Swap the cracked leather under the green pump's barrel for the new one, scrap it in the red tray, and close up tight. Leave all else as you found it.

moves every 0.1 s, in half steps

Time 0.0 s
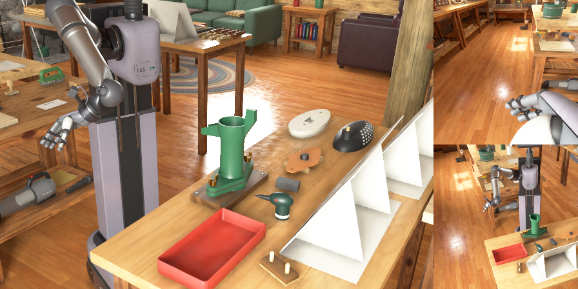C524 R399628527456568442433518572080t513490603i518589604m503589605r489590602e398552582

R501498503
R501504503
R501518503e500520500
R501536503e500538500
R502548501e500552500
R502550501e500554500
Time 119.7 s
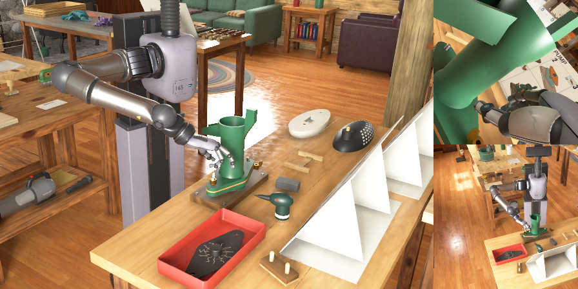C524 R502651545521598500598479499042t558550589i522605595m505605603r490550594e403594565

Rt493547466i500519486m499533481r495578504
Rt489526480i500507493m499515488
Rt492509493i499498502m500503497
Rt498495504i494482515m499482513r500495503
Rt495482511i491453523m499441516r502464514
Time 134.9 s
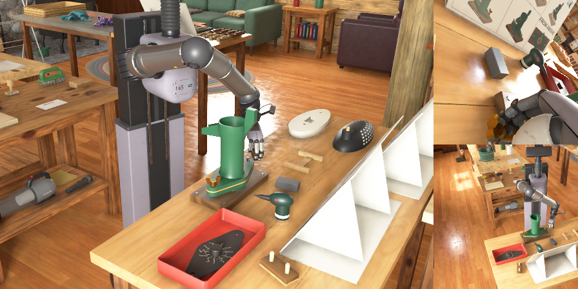C524 R538669601501600500514500401011t512528604i520552605m505550604r492534549e490580584

hold
hold
R497464491497510493500e485484490
R491432477497518486500m500496499r500501499e469464482
R477418459495526485500e451450473
R465430444498528489500e444456468
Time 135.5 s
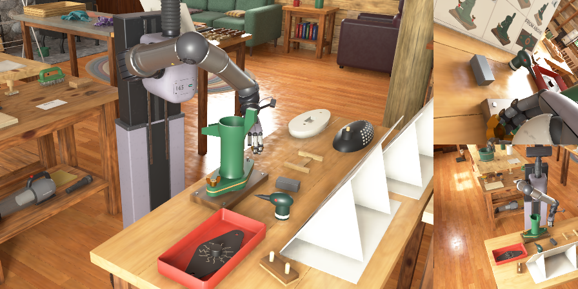C524 R537660597506600499506498400011t512528604i520552605m505550605r492535547e485575581

R456464428498528496500e446476462
R455496423500526500500
R466512442501518503500
hold
hold
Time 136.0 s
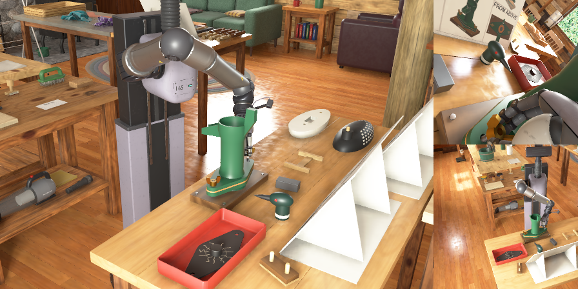C524 R529657584507600497490498401011t512528604i520552605m505550605r492536547e476572575

hold
R499498502
hold
R499500502496500502500
R501504503490500508500
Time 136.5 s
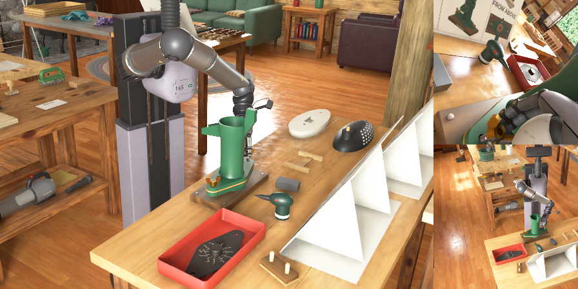C524 R529657584506600496489497401011t512528604i520552605m505550605r492536547e477572575

R502510504487500508500
R502516504
R502516501495500504500
R500510500
hold
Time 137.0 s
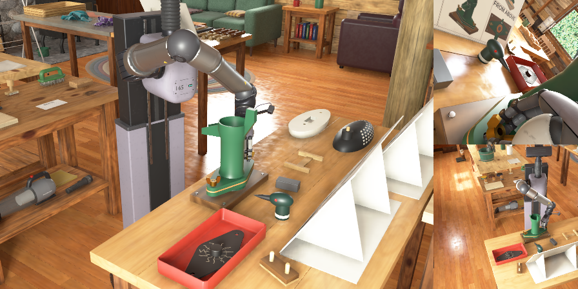C524 R529660584502600491489491401010t512528604i520552605m505550605r492536547e481574577

hold
hold
R499504502t501506498i499495498m500498499
Rt500501500i500500501m500499500
Rt500499500i500502500m500502500
R500496500t500498500i500503500m500503500
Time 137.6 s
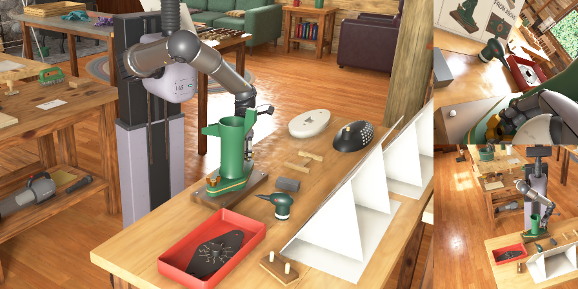C524 R529661584502600491489491401013t512526604i520553606m505550605r492536547e481574578

R498480499501500498500t500497500i500504500m500505500
R500464500t500492500i500508500m500509500r500499502
R504458505494504501500t500489500i500509500m500511500r500499504e494482506
R508460510488508504500t501492500r500499505
R511468517482512510500r500499505
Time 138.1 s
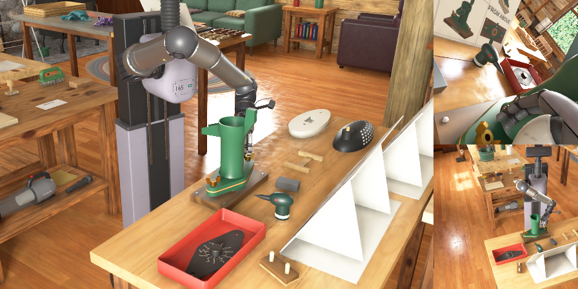C524 R529655584502599490488490401031t512517604i520562606m505561605r492535550e480571578

R514472519479512510500r500499504
R512480515486510507500r500500503
Rr500500502
R501496503497502501500
hold
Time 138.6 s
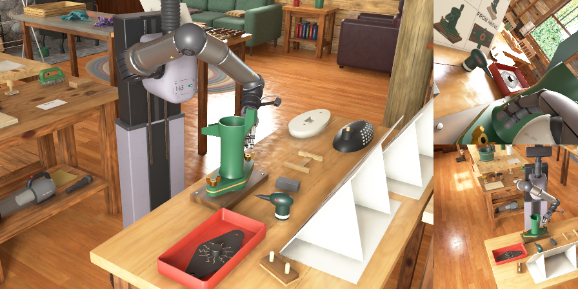C524 R531651586496598480482480404036t513515604i520564606m505564605r492534555e485571584

hold
hold
Rt504502501i500504500m500501500
Rt523513499i501519499m500509502r500499506
Rt540531489i502538491m500528502r498507528
Rt541548474i502545482m499553490r496541545
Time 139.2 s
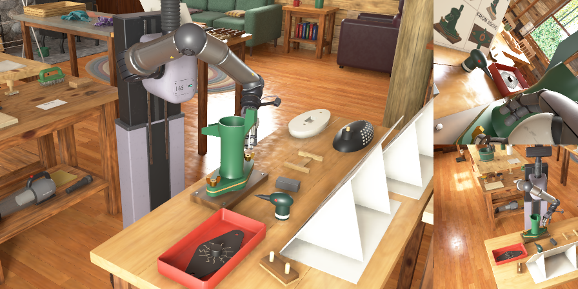C524 R531651586496598480482479404040t534525604i521582605m505574607r492533564e485571584

Rt520556463i501535480m499553480r492578528
Rt497546466i501521484r493577502
Rt486528480r499548485
Rt493509494i499501500m498503497
Rt496497503i494481515m497484511r501503498
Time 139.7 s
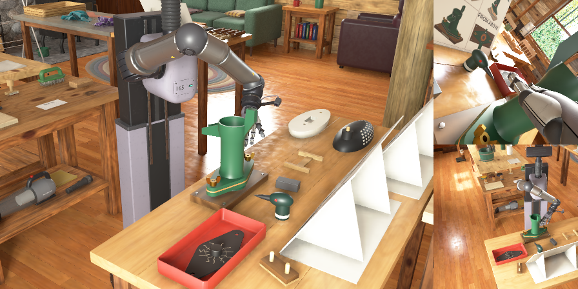C524 R532651587496598480483479404025t551585563i522619583m505626589r487607594e486571584

Rt494484510i491454524m498444515r501469507
Rt485472510i494433519m500418489r503434489
Rt476463503i498438506m502431465r504432465
Rt476468495i500462498m502465462r504459455
R501498503t482478494
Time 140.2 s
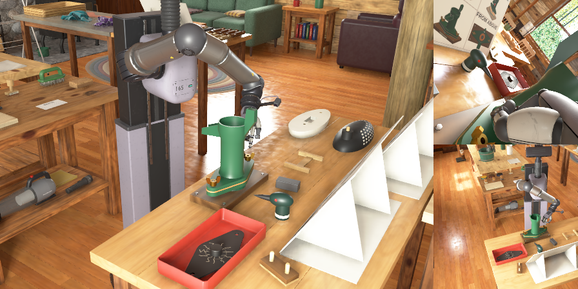C524 R531651586496598480482479404000t528549572i514545606m505538572r491535567e485571584

Rt490488496
Rm500500495
hold
Rt499499499
R488508485
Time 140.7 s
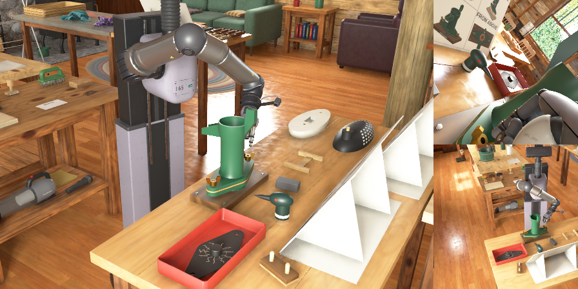C524 R531651586496598480482479404000t518537568i514541605m505537563r491534556e485571584

R472522462
R466538456e481512471
R475548469e494526477
R481544497
R477526523
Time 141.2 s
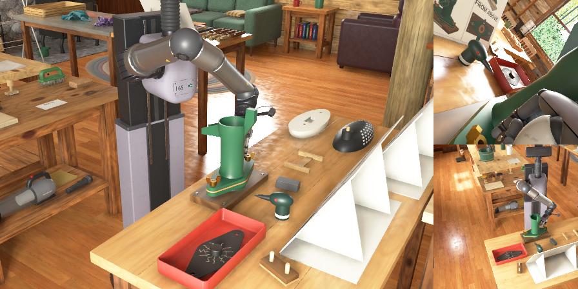C524 R526658580496598480482479404000t518537568i514541605m505537562r491534556e483574580

R485510545
R504502555
R531500544
R553500525i500497499
R555500496e520520513
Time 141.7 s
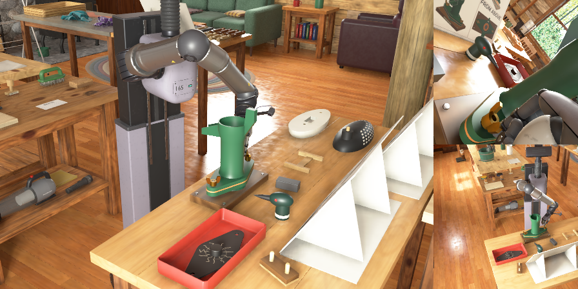C524 R528660589496598479482479404000t518537568i514542605m505537562r491534556e488575585

R548500467i501497499e507516497
R522500448i500498499e489508481
R491500441
R463500459i500501500
R444500483i499503501
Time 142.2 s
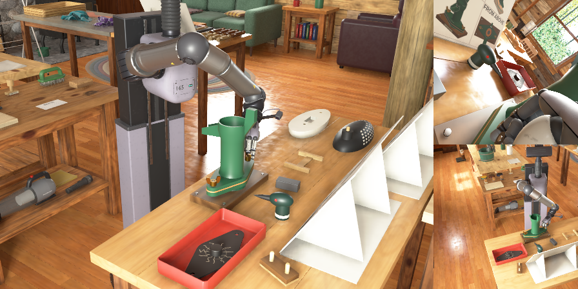C524 R531660580496598480482479404000t518537568i515535602m505537562r491534556e486576582

R445500514i499503502
R458500542i499504502
R485500555e516504515
R518498557i500501500e530514524
R542498537
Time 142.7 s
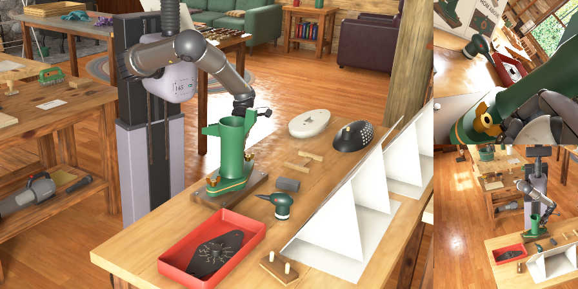C524 R525660587496598479482479404000t518537568i514543605m505537562r491534556e486575582

R556500513i500498499
R553500482i500499500
R537500458
R507500445i500502501
R477500447e469492470
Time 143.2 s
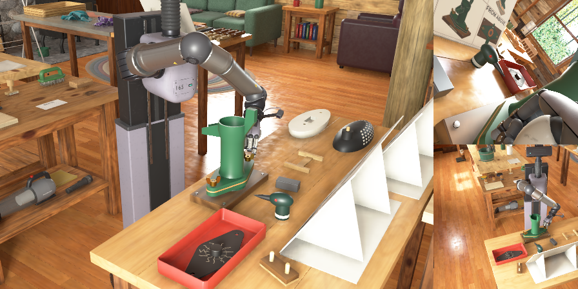C524 R533660585496598480482479404000t518537568i515538604m505537562r491534556e489577584

R453498469e466488468
R442498498i499504501
R451498528i499504501
R469500551
R500500558i500501500
